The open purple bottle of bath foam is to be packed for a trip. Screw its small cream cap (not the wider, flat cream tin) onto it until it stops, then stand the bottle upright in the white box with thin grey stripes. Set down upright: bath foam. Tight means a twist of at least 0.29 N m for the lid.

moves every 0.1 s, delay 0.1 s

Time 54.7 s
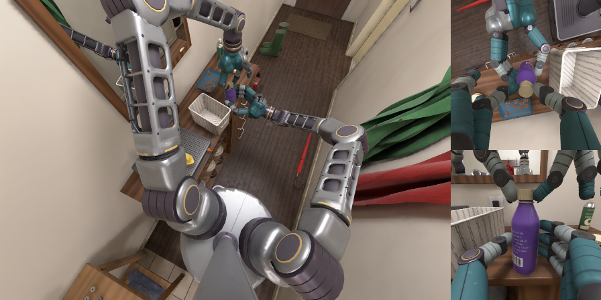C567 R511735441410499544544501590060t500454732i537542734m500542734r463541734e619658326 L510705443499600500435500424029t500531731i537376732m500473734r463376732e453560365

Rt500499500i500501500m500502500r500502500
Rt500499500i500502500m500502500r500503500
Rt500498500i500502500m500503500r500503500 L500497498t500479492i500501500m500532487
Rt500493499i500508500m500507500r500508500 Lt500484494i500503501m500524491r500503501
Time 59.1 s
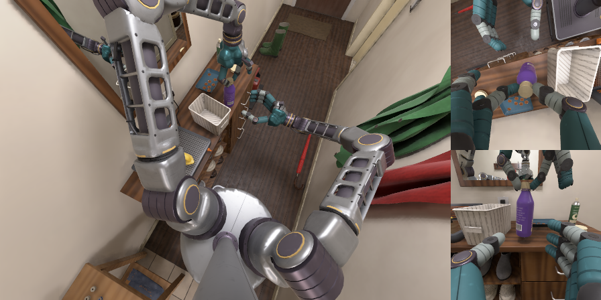C567 R539736428410499543543500590107t500431732i537566734m500566734r463567735e634653314 L509697442499600500434500425029t500530731i537375732m500473734r463376732e451557362

L500479498
L500474498
L500471498
L500468498
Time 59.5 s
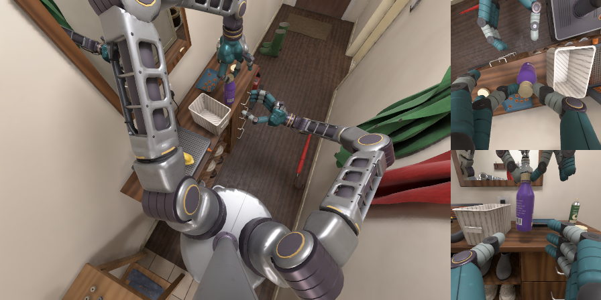C567 R539736428410499543543500590107t500431732i537566734m500566734r463567735e634653314 L509689442499600501434500425029t500530731i537375732m500473734r463376732e450554359

L500466498
L500464498
L501465498
L500466498
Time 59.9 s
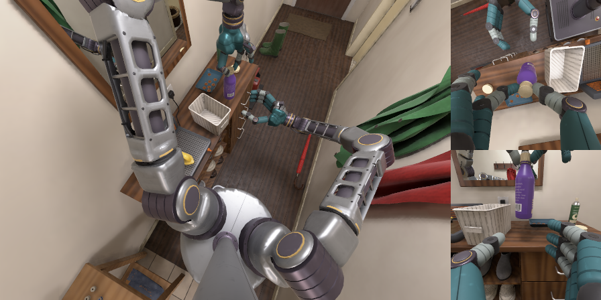C567 R539736428410499543543500590107t500431732i537566734m500566734r463567735e634654314 L509676442499600501434500425029t500530731i537375732m500473734r463376732e449549355

L498468497
L495472494
L493477491
L491482487
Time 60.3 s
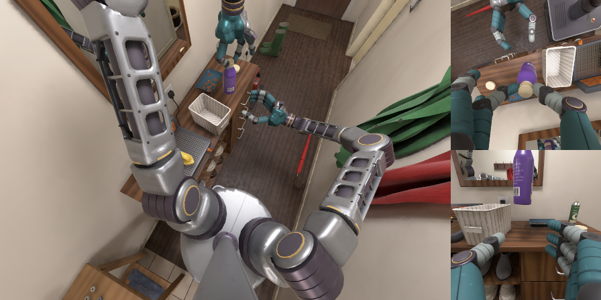C567 R539736428410499543543500590107t500431732i537566734m500566734r463567735e634654314 L508664441499600501434500425029t500530731i537375732m500473734r463376732e448545351

L489488485500500500500
L487493484
L485496484500500500500
L483498483
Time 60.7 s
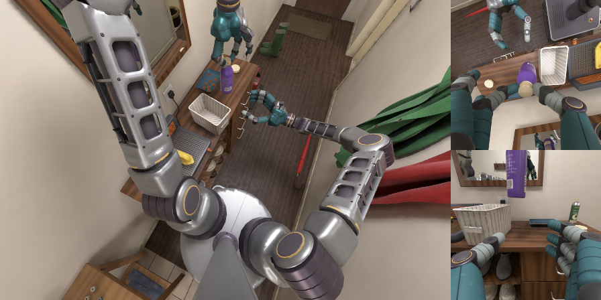C567 R539735428410499543543500590107t500431732i537566734m500566734r463567735e634654314 L504659436500600502434501425029t500530731i537375732m500473734r463376732e444541344

L483498481
L483497479500500500500
L483497479
L482497479
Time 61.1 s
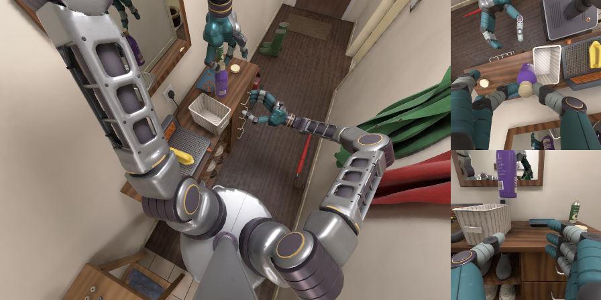C567 R539736428410499543543500590107t500431732i537566734m500566734r463567735e634654314 L497659429500600503434502425029t500530731i537375732m500473734r463376732e440536336

L482498480
L482497480
L483497480500500500500
L484497481
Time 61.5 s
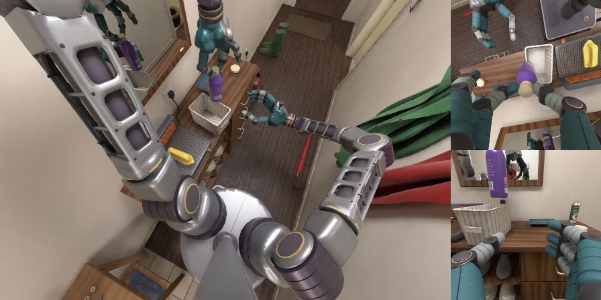C567 R539736428410499543543500590107t500431732i537566734m500566734r463567735e634654315 L489659421500600503434502425029t500530731i537375732m500473734r463376732e435532328

L486497482
L487497484
L488498486
L490499488
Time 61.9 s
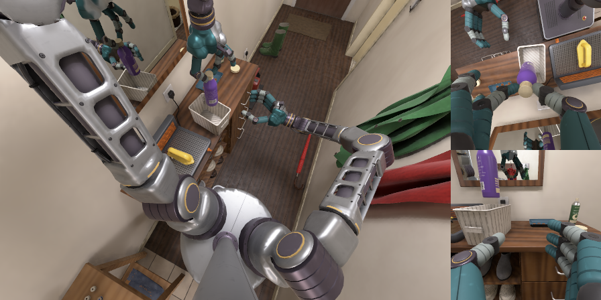C567 R539736428410499543543500590107t500431732i537566734m500566734r463567735e634654315 L483659415501600504434503425029t500530731i537375732m500473734r463376732e432529320

L491502489
L494506492
L497511495
L499514497
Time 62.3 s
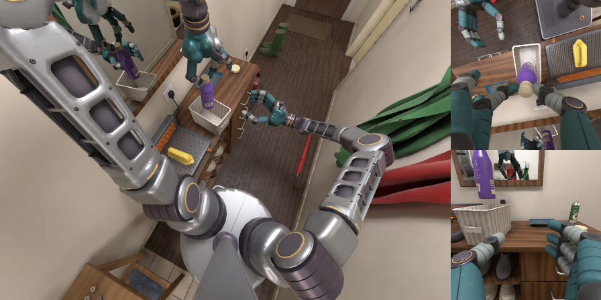C567 R539736428410499543543500590107t500431732i537566734m500566734r463567735e634654315 L479661411500600504434503425029t500530731i537375732m500473734r463376732e431528317

L500517498
L499519498
L500521498
L500522497
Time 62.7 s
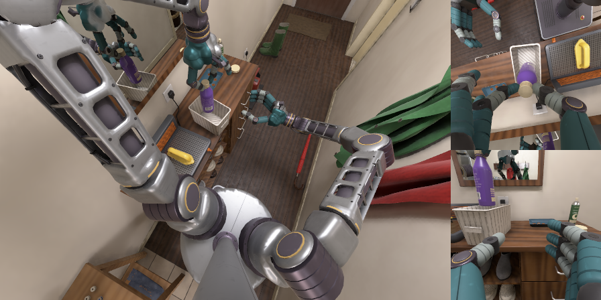C567 R539736428410499543543500590107t500431732i537566734m500566734r463567735e634654315 L478669410500600503434502425029t500530731i537375732m500473734r463376732e431530320

L500523498
L500523498e498508515
L501523498
L501522499
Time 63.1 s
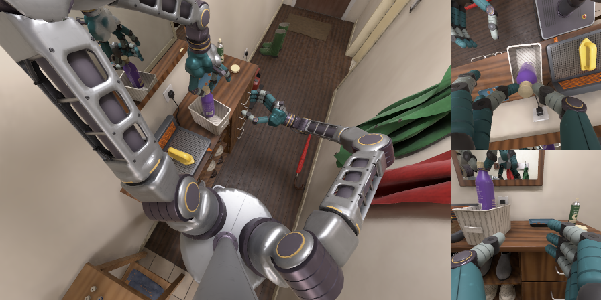C567 R539736428410499543543500590107t500431732i537566734m500566734r463567735e634654315 L478679410500600503434502425029t500530731i537375732m500473734r463376732e431532326

L501521499
L500520499
L500517499
L501514498t500479493m500535485
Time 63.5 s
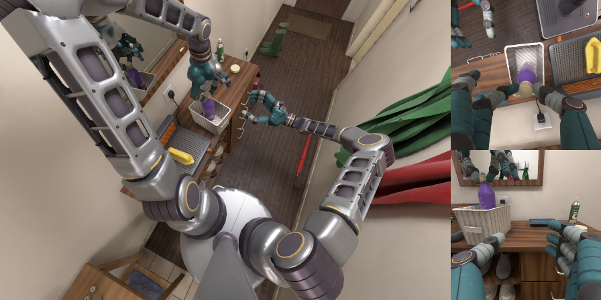C567 R539736428410499543543500590107t500431732i537566734m500566734r463567735e634653314 L478690411500600503434502425029t500530731i537375732m500473734r463376732e432535331

L501510498
L500507498
L500504498
hold
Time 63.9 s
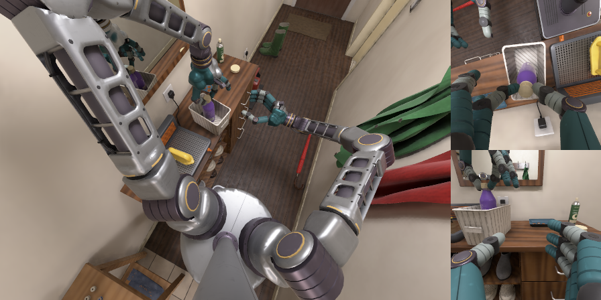C567 R539735428410499543543500590107t500431732i537566734m500566734r463567735e634653314 L478695411500600503434502425029t500530731i537375732m500473734r463376732e432537335

hold
L500497498501500500500
hold
hold
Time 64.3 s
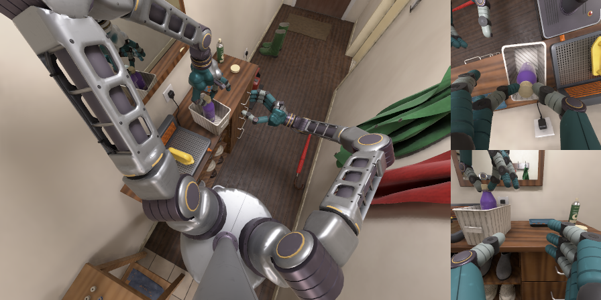C567 R539735428410499543543500590107t500431732i537566734m500566734r463567735e634654315 L478696410500600503434503425029t500530731i537375732m500473734r463376732e432537335

hold
hold
L501498499
hold
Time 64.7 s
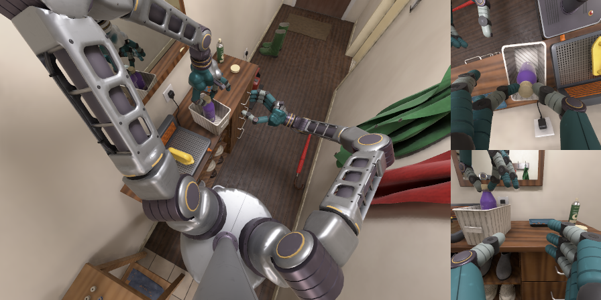C567 R539736428410499543543500590107t500431732i537566734m500566734r463567735e634654315 L478696410500600504434503425029t500530731i537375732m500473734r463376732e432537334

L501498499
hold
hold
hold
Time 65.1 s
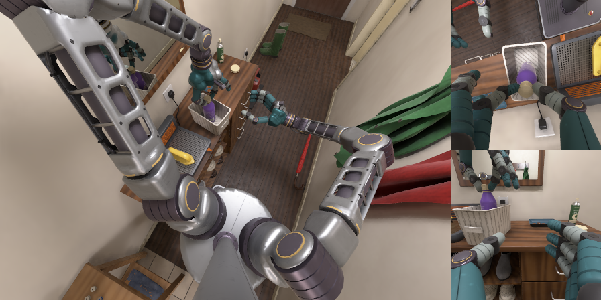C567 R539735428410499543543500590107t500431732i537566734m500566734r463567735e634654315 L478696411500600504434503425029t500530731i537375732m500473734r463376732e432537335

L501501499
L501505499
L500507499
L500507499
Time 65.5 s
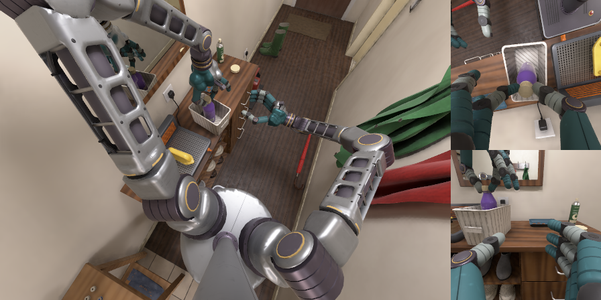C567 R539735428410499543543500590107t500431732i537566734m500566734r463567735e634654315 L479698411500600504434503425029t500530731i537375732m500473734r463376732e433538336

L500506499
L500506498
L500504498
L500502498
